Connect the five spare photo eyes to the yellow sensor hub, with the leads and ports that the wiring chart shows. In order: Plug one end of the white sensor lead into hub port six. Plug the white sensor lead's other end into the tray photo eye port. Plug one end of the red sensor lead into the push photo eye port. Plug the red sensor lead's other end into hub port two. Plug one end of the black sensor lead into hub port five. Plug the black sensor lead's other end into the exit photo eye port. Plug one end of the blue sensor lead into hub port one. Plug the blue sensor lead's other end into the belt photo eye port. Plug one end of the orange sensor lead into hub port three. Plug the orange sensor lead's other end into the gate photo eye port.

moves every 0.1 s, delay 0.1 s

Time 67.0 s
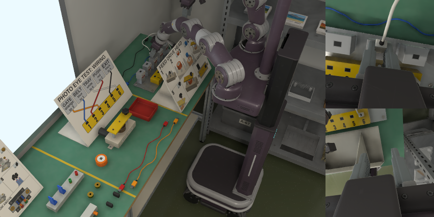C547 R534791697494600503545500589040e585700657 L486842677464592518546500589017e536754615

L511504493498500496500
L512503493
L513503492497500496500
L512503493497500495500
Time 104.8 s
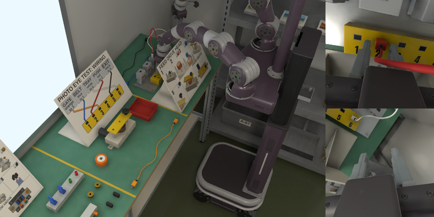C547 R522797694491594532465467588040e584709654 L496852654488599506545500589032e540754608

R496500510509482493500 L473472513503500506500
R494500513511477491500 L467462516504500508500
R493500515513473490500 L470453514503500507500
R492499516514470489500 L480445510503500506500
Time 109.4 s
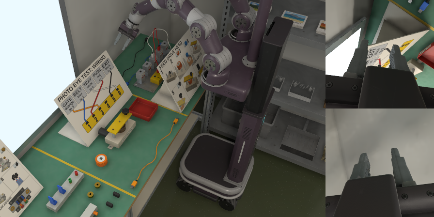C547 R485798737468572562406486469040e554716678 L443799640450585484585545472040e517715610

hold
hold
hold
R499510501499500499512 L500510500497503499512
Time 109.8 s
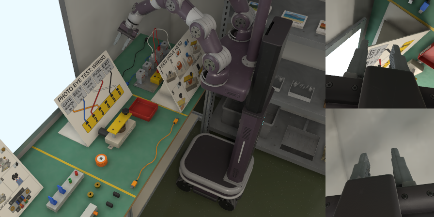C547 R485798737468572562406485469040e554715678 L443799640450585484585545472040e517715610

R496522502498500498500 L499522501494506498500
R493535503498500497500 L497534502491510497500
R492543504497499496500 L497542503489513496500
R492550504497499495500 L497549503487515495500
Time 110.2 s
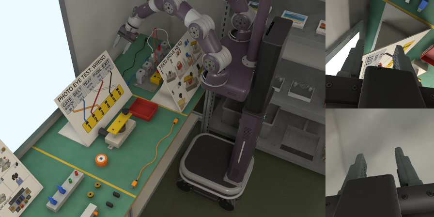C547 R483807738471574560406488469052e550721680 L442808640451585481583540461052e514721613

R491554505497499495500 L497553503486516495500
R490556505496499495500 L497555503486516494500
R490554505496499495500 L497554504486516495500
R492550504497499495500 L497549504488515496500
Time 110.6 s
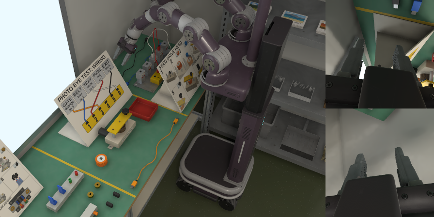C547 R479830740476580555405494469052e541739686 L440830642453585474575522438052e509739620

R493544503497499496500 L498544502489514496500
R494536502498499497500 L498535502491511497500
R495528502499499498500 L499528501493509498500
R497519501499500499500 L499520501495507498500
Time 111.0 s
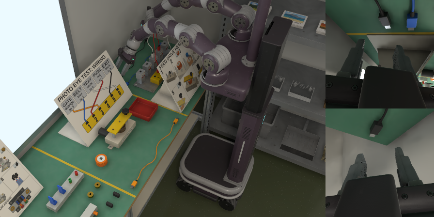C547 R475849742482584551405499468052e536759689 L439849644453583469562506422052e506759624

R498512500499500500500 L499513500497505499500
R500505500
L501501499
L501499499500500500500
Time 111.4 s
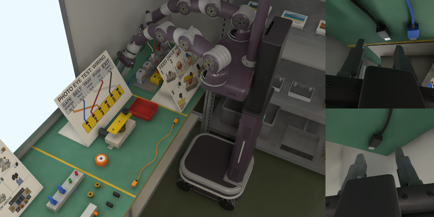C547 R474856743483585550405500468052e535767689 L438855644453582468556500417052e506766625

hold
hold
hold
hold
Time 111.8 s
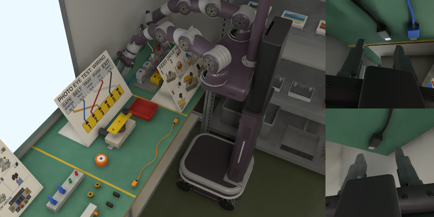C547 R474856743483585550405500468052e535767689 L438855644453582468556500417052e506767625

R502506500500500500492 L501506498500499500493
R503514500500501500500 L501513497
R503516501 L501515496500499501500
R502513501501501500500 L500513497
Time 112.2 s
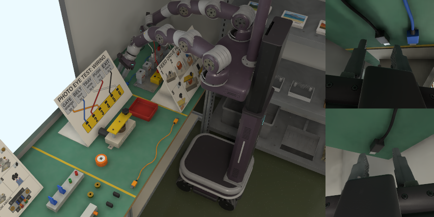C547 R474860743484585550405500469044e535770689 L438859644453582467557500418045e506770625

R501510501 L500511497
R501508500 L500508497
R502505499 L500504498
hold
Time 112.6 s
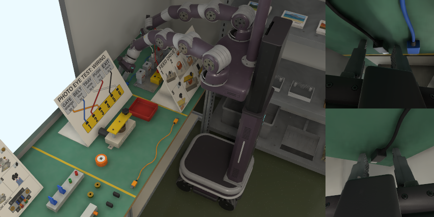C547 R474864744484585551405500469044e536777689 L438864643453582467558500418044e506775624

hold
R501500499500500499460 L501501499500500499460
R501500499500500499460 L501500499500500499460
R502500500500500500460 L501500498500500500469
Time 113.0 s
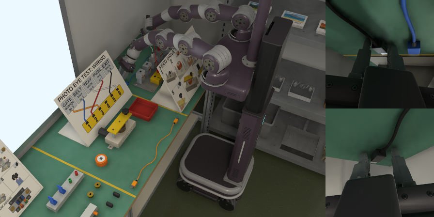C547 R474864744484585551405500469027e536778689 L437864644453582467558501418019e506776624

hold
hold
R502500499
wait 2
R499488496499504504500 L501489502504495502500
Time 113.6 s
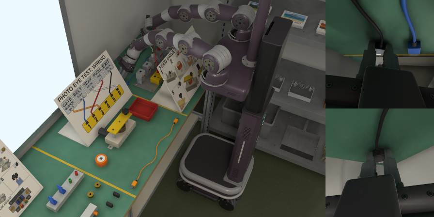C547 R474864744484585551405500469017e536778689 L437864643453582467558501418017e506776624

R496474494498509509500 L500475506509490505500
R492457491496515514500 L500460511514485507500
R492449488493520517500 L502451512517481508500
R495447486489524518500 L505450511520476507500
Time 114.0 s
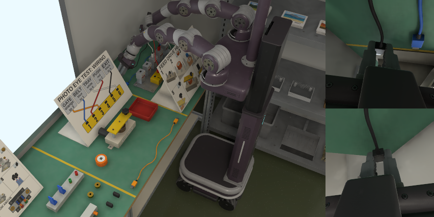C547 R472855742480584550403488481017e535767689 L437855646451582471567514427017e506766625

R498452486486527518500 L508454509522473505500
R500457487484528517500 L509459508523472502500
R501461487483528516500 L510462507522472500500
R502462487483529516500 L511463506522472500500
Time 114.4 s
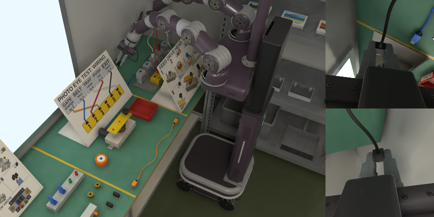C547 R470836737475587544410463522017e537747687 L440836651453586480585538464017e508747623

R503463487482529515500 L511463505523472500500
R503464487482529515500 L511463505522471500500
R502465487482529514500 L511463506522471499500
R501468486482529513500 L512465507521471499500
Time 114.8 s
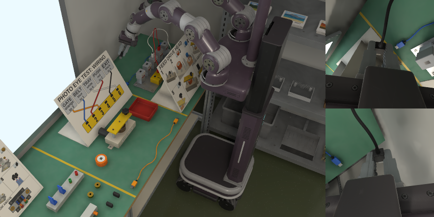C547 R471821732471590533438456565017e542734687 L444821653459591491590542514017e511732618

R501469486483529513500 L511465507521470499500
R502470486483530513500 L512464507520470498500
R502472486482529512500 L512465506520471497500
R502474486482528511500 L512467506519472497500
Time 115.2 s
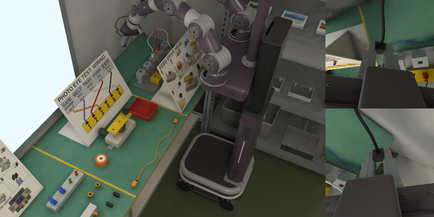C547 R471808727466591524480468593017e547724685 L448806656461592502573529561017e516720614

R501477488484526510500 L510471506517474497500
R501481490487522508500 L509476505514478497500
R501484492489517506500 L507480504511482498500
R501489493492512504500 L505485502508488499500
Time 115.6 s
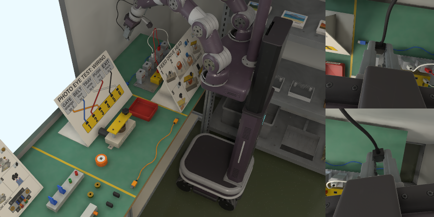C547 R472799722460590517520491598017e551717684 L452794659462592511545508589017e521713610

R501492496495508503500 L504490501505492499500
L502495500
R501498499 L501497500501499500500
R501499499500500500500
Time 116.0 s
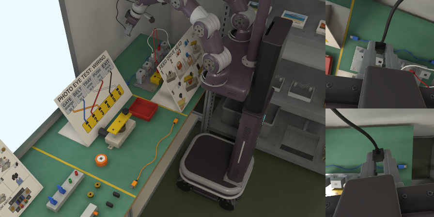C547 R472796720458590514532500595017e552715683 L454790660462591514533500594017e523710608

hold
hold
hold
hold
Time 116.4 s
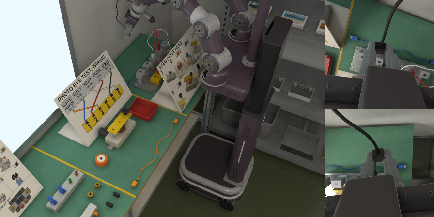C547 R472796720459590514532500595017e552715683 L454790660462591514533499594017e523710608

hold
B498500498
B488502491
B473505480
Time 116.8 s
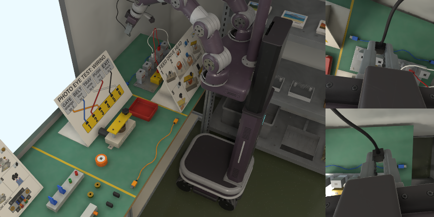C547 R472796720459590514533500595017e553715683 L454790660462591514533499594017e523710608

B459507470
B452509464
B452509464
B459508469
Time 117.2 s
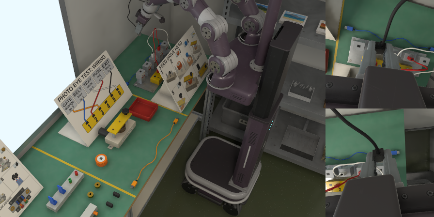C547 R494795720460590518540500592017e572714676 L471789662463591517541499591017e536709604

B474505480
hold
hold
hold
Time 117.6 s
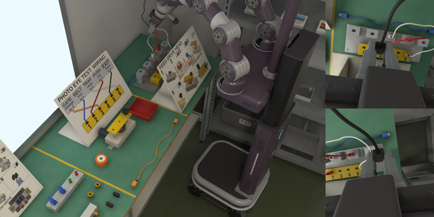C547 R512795718460590520546500589017e585715671 L485789661464591520546499589017e545710601

hold
hold
hold
hold
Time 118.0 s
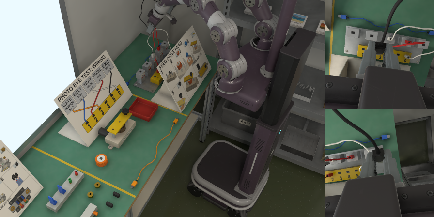C547 R510796719461590520545500589017e585715671 L484790662464591519546500589017e545710601

hold
hold
hold
hold
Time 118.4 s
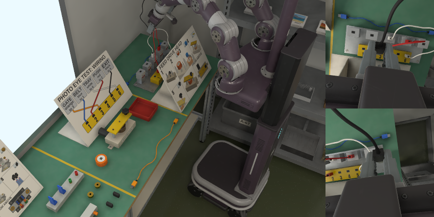C547 R510796719461590520545500589017e585715671 L484790662464591519546500589017e545710601

hold
hold
hold
R500510500
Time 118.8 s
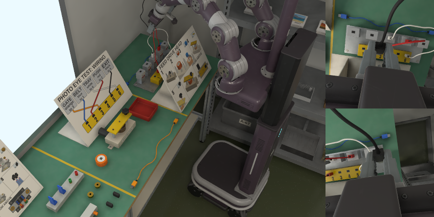C547 R511796719461590520545500589017e585715671 L484790662464591519546499589017e545710601

R501522500500500499500
R501534500499500498500
R501542501499500498500
R501550501499500498500
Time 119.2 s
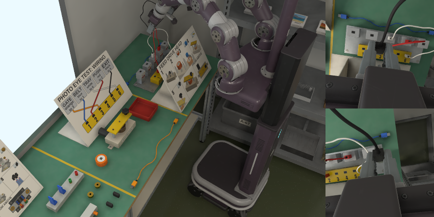C547 R510804719463591519545500589017e582719673 L484790662464591519546499589017e545710601

R501552501499500499500
R500548498499500499500
R498541495500500499500
R494531488500500499500
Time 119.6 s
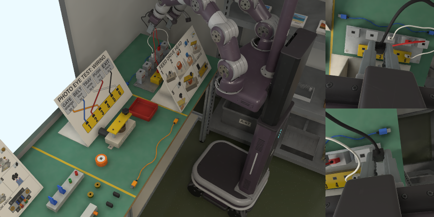C547 R510826720465592517545500589017e577733677 L484790662464591519546499589017e545710601

R491521481
R488511476
R488505476500500500500
R490502480
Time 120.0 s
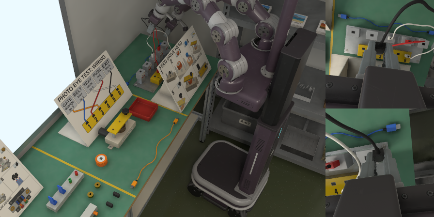C547 R507836714466593517546500589017e572739675 L484790662464591519546500589017e545710601

R493501486
R497500493
hold
hold
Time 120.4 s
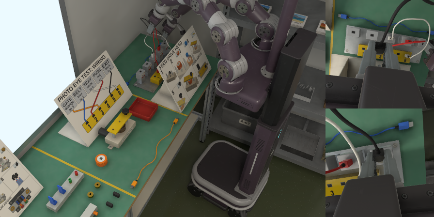C547 R503837708467593517546500589017e570740672 L484790662464591519546499589017e545710601

hold
R500505500
R499510501500501500500
R500511501
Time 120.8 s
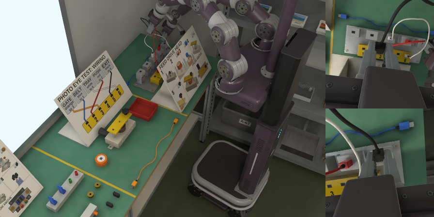C547 R503839708467593517546500589017e570741672 L484790662464591519546499589017e545710601

R500508500
R502504500
R503501501
R503501502
